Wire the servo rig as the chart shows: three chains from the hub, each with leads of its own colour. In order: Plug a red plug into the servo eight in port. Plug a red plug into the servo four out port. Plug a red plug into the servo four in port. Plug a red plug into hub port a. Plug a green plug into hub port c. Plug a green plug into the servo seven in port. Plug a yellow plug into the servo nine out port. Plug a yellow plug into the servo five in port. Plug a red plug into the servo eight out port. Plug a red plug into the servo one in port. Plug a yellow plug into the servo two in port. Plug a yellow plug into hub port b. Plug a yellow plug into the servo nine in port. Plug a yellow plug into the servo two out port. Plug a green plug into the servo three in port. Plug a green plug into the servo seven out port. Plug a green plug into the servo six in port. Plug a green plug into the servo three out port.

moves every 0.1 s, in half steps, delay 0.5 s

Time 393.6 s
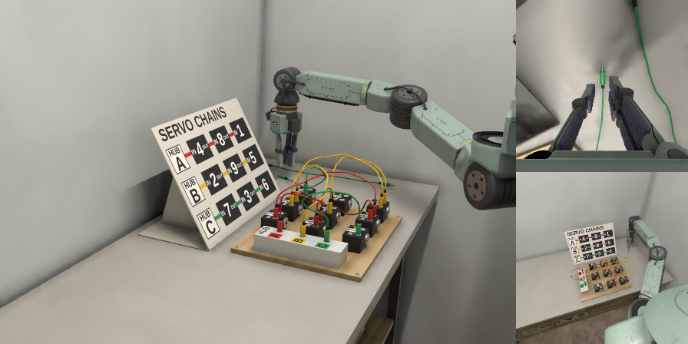C518 R524636707501600500579500561022e602583663

R501526502498496501500
R500528500
R500528500500498500500
R502524499
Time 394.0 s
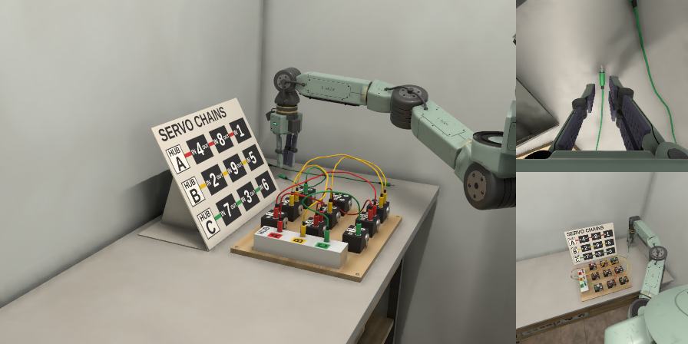C518 R524637708500600500579499561022e602583663

R500520500
hold
R499502498
hold
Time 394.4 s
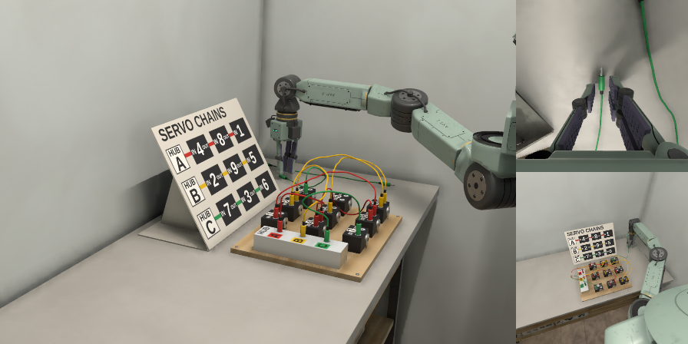C518 R524642708500600500578500562022e603585664

hold
hold
R498500501500500500486
hold
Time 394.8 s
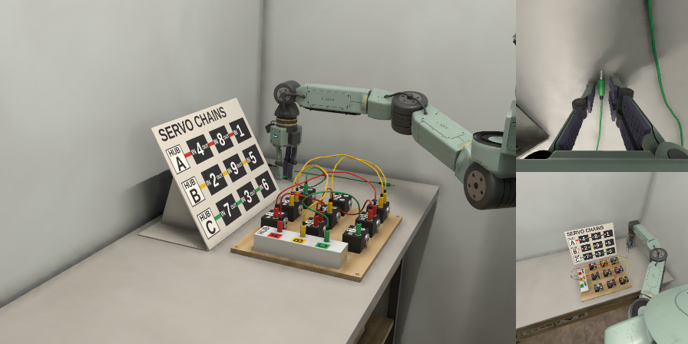C518 R524646708500600499578500562022e603587665

R500502500
hold
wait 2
R500500500500500500497
hold
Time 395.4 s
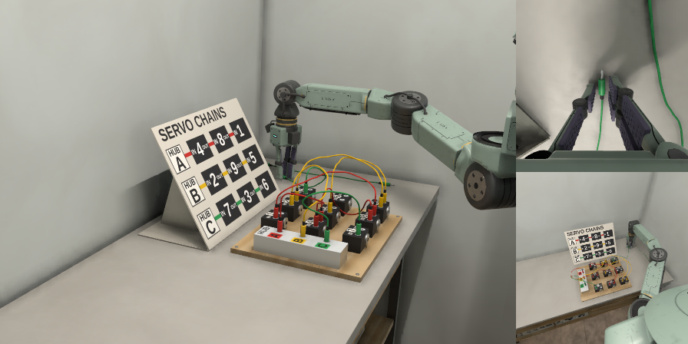C518 R524646708500600500578500562016e603587665

hold
hold
R501486497500496500500
R503474492500492500500
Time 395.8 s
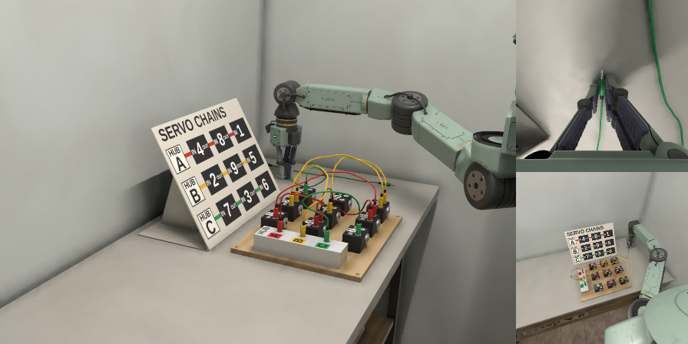C518 R524646708500600500578500562010e603587665

R504470489501490502500
R507476490501490502500
R507480492500488500500
R507486490500484500500
R508490490500480500500
R508490490499478498500
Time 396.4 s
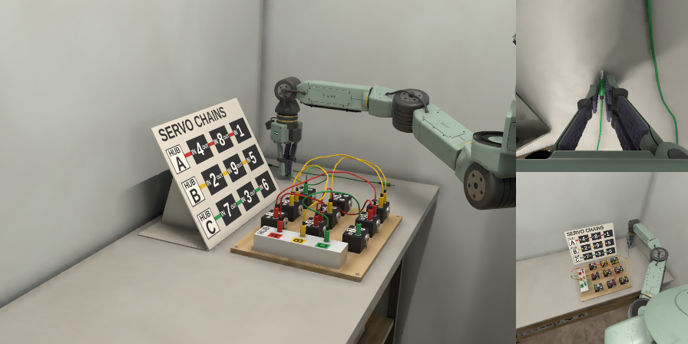C518 R524642707500600500576500566010e604586665

R508490488499476498500
R507492486500474500500
R509492487500474500500
R509490485500472500500
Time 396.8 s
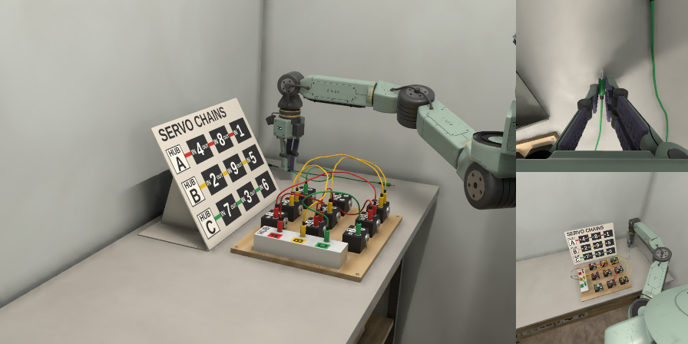C518 R526638704499600500567500575010e608582665

R507490481500470500500
R509492481500470500500
R509494481497468499500
R509494481497466499500
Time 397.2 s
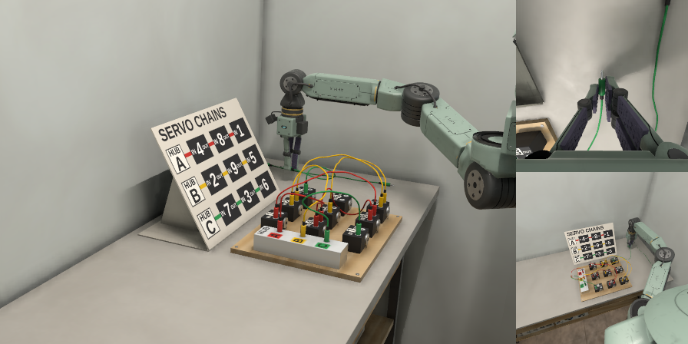C518 R528636702500600500551500586010e611581666

R509496481500466500500
R509496481500464500500
R508496479500464500500
R507500477499464498500
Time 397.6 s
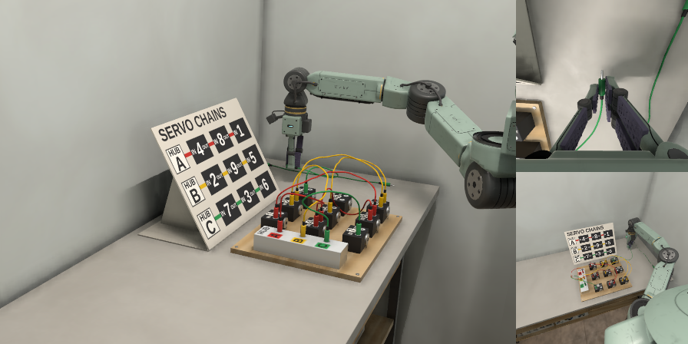C518 R530634697500600500530500595010e614580666

R507500477500464496500
R507500477502462495500
R508500479504462494500
R507502481503466492500
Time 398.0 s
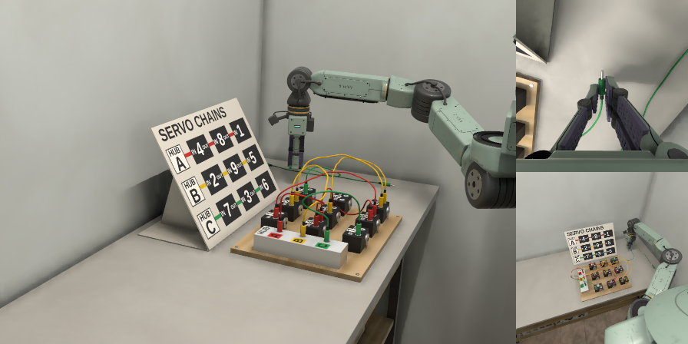C518 R531633694500600500506500600010e617579667

R506504480503464492500
R504504480503464492500
R504502480503466492500
R504504480502468495500
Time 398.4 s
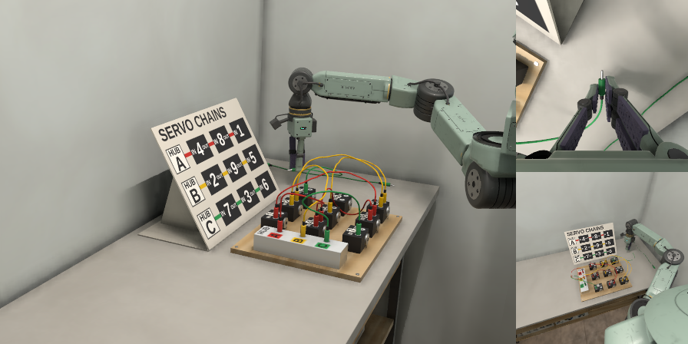C518 R533633688503600502475498597010e619579667

R504506480502468495500
R504506480504470494500
R503506479504472494500
R503506479504472494500
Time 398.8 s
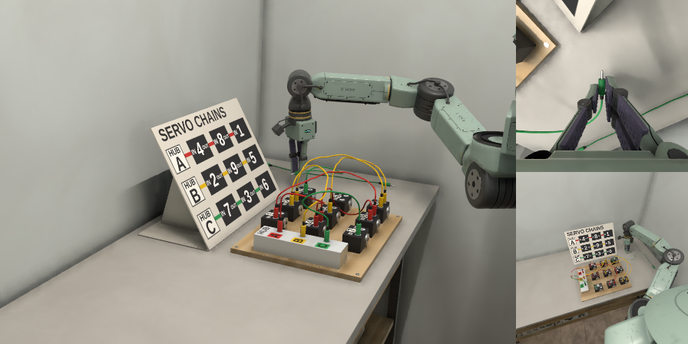C518 R534634684507600506452498588010e619578667

R503506479504474494500
R503508479506476495500
R503510477508478494500
R502510475510480493500
